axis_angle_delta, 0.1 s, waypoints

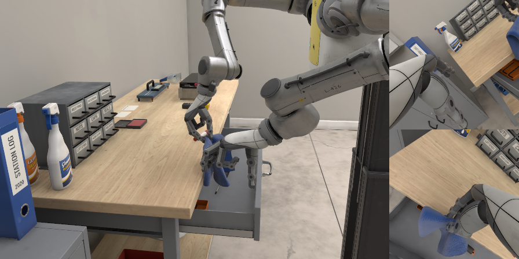R 471 129 269, -38 -1 -92, 92 1 -38, 8, tips 16 36 135, 26 59 136, 7 61 135, -11 44 70. L 360 440 285, 25 -4 -97, -96 13 -26, 104, tips 9 11 133, 26 -112 135, 7 -113 135, -11 -44 71. Camera 281 1288 688, 18 -93 -32, -98 -18 -3

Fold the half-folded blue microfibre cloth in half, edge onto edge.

right position: 2.7 0.1 -2.0; rotation: 0.59 -0.72 0.37 0.4; gripper: 0.0; thumb: 0.0 0.4 -0.1; index: -0.1 -0.2 -0.1; middle: 0.0 -0.1 0.0; ring: 0.0 0.0 0.0
left position: 0.0 0.0 0.0; thumb: 0.0 0.0 0.0; index: 0.0 0.0 0.0; middle: 0.0 0.1 0.1; ring: 0.0 0.0 0.0
